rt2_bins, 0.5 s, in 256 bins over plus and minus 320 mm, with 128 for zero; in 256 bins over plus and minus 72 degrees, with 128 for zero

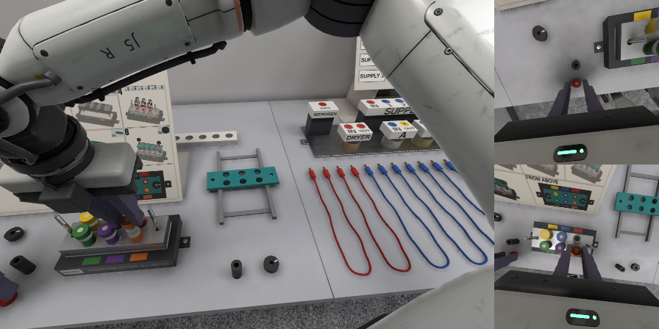R 433 55 121, 20 -7 -98, -34 -94 0, 24. L 447 288 35, 0 0 -100, -34 -94 0, 32. Base. Head -25 43. Camera 145 -35 448, 67 -31 -68, -42 -91 0

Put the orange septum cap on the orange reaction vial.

0 128 129 121 128 129 128 255 128 128 119 128 128 128 174 128 128 128 128 128
